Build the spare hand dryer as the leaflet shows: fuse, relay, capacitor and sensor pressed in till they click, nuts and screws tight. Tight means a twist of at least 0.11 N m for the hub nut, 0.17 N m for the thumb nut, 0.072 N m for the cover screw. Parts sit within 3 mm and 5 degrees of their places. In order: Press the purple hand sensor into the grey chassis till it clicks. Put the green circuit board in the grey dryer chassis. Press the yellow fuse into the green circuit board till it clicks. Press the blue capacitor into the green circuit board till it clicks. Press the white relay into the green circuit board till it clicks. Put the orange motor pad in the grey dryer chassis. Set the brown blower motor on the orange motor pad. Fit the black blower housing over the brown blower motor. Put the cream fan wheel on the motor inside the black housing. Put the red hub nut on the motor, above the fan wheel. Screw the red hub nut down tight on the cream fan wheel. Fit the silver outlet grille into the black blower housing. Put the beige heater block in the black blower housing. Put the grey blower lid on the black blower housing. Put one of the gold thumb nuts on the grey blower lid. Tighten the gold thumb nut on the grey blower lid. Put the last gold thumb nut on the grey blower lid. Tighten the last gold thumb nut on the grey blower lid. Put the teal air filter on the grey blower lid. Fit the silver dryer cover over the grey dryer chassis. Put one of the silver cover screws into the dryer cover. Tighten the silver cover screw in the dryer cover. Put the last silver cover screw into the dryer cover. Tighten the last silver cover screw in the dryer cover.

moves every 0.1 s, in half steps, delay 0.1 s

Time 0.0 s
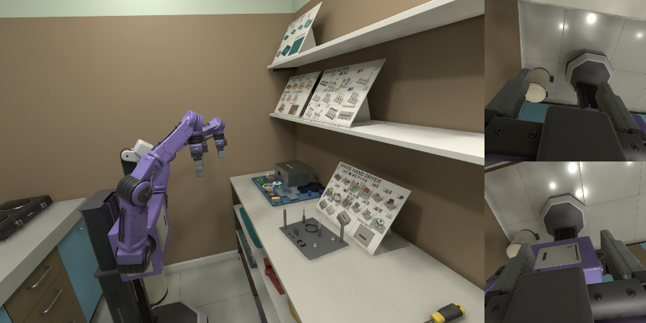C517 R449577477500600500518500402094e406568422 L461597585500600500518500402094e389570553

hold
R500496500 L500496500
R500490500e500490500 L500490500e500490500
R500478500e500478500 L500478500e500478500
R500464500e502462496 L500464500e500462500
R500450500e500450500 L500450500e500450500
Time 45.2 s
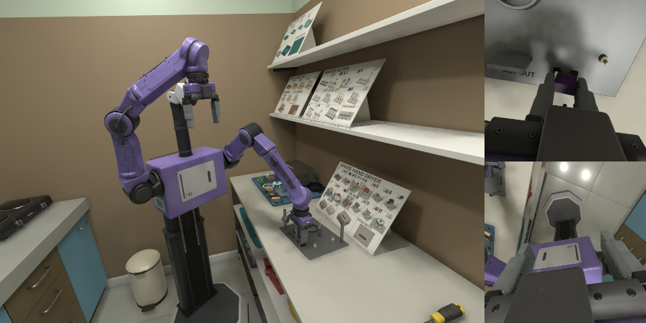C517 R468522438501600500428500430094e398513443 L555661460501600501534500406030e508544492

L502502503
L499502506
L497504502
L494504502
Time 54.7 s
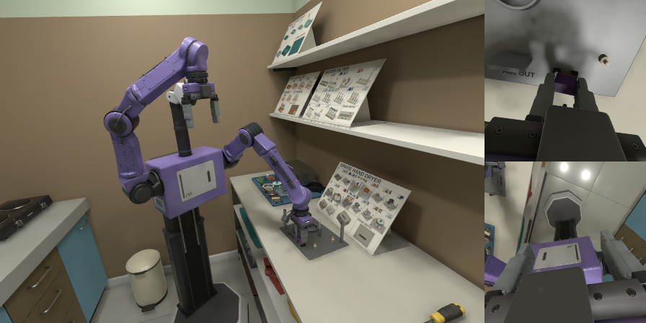C517 R467522439501600500428500430094e398513443 L555661461502600499535499406029e509544492

hold
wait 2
L501512502
L503504500
L503502500
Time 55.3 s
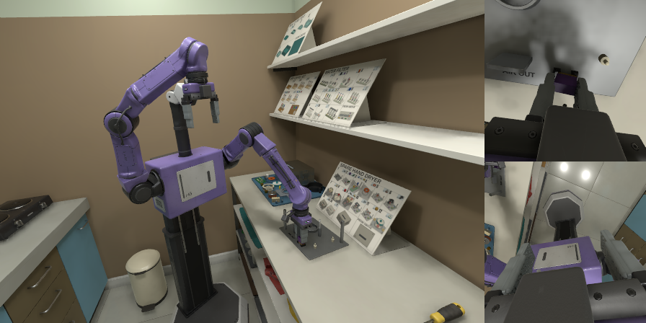C517 R468522438501600500428500430094e398513443 L555661461501600500534499406029e508543492

hold
L501502502
L500502503
L497502502
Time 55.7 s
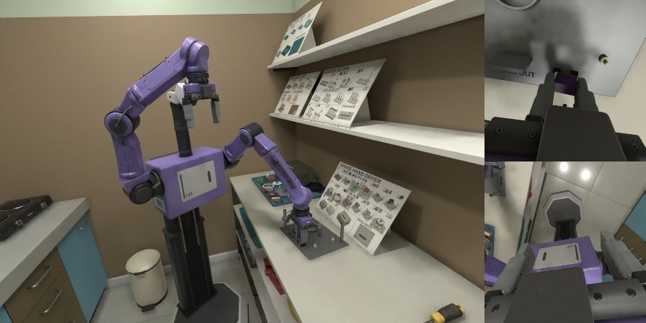C517 R468522438501600500428500430094e398513443 L555661461501600500534500406029e508543492

hold
L496502498
hold
L499502496
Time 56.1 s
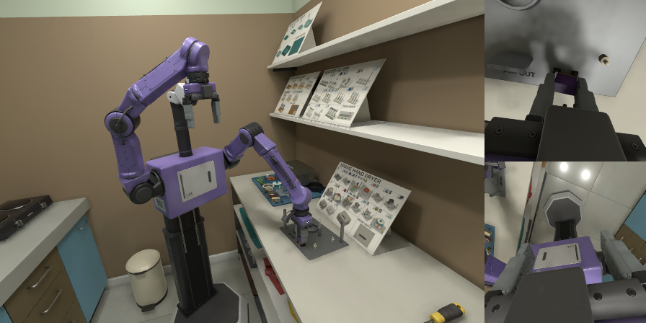C517 R468522438501600500428500430094e398513443 L555661461502600501535500406029e508543492

L500502497
L502502499
L503504500
hold
L501506502
L500506500
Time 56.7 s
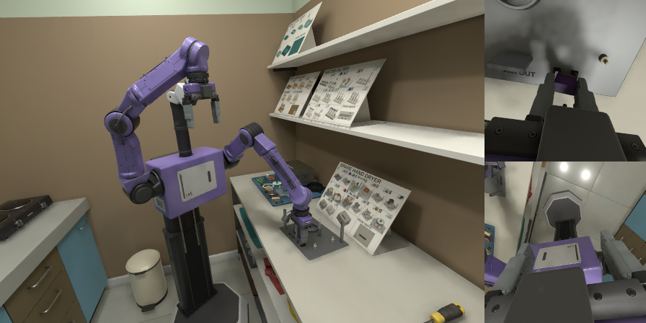C517 R468522438501600500428500430094e398513443 L555661461501600501534500406029e508543492

hold
hold
L503504500
L506502501
hold
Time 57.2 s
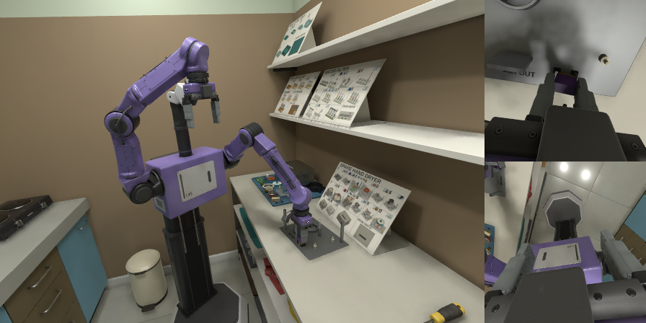C517 R468522438501600500428500430094e398513443 L555661461501600500534500406029e508543492

hold
L502502503
L499502506
L498502504
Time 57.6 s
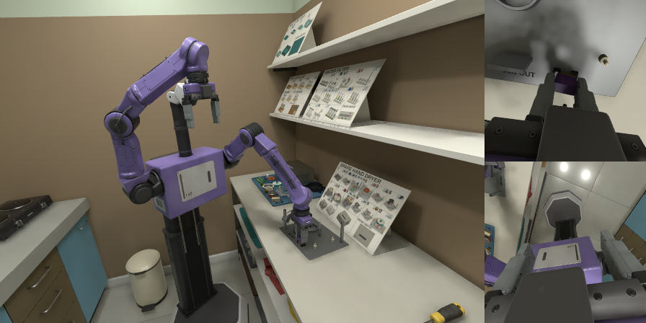C517 R468522438501600500428500430094e398513443 L555661461501600500534500406029e509543493

L494502502
L494502499
L495502496
L498502494
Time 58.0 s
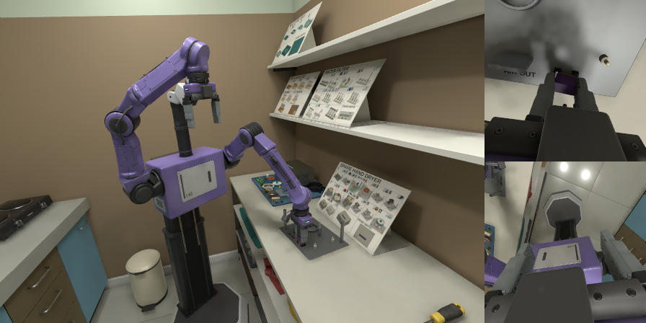C517 R468522438501600500428500430094e398513443 L555661461502600501535500406029e508543492

L504502495
L506502498
L506502501
L503504500
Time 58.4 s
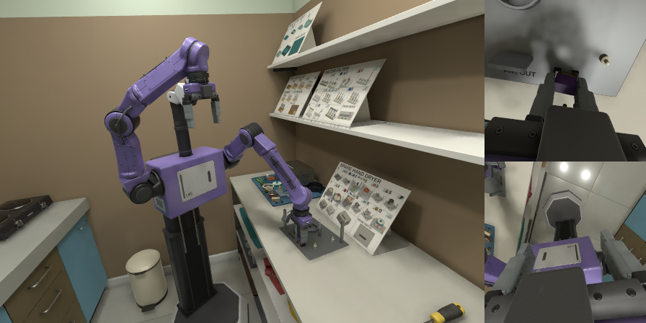C517 R468522438501600500428500430094e398513443 L555661461501600501534501406029e508544492

L500506500
hold
hold
hold
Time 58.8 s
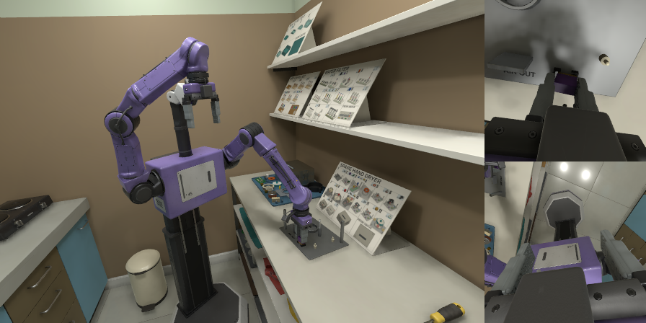C517 R468522438501600500428500430094e398513443 L555661461501600500534500406029e508543492

hold
L500492500
L500482500
L500472500e485486503
L500468500
L500474500
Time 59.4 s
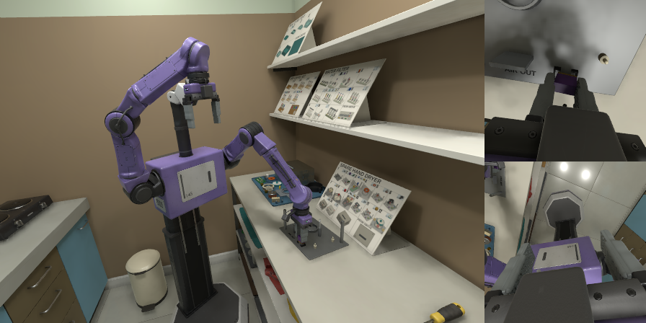C517 R468522438500600500428500430094e398513443 L555658461501600501534500406029e507542493

hold
hold
hold
hold
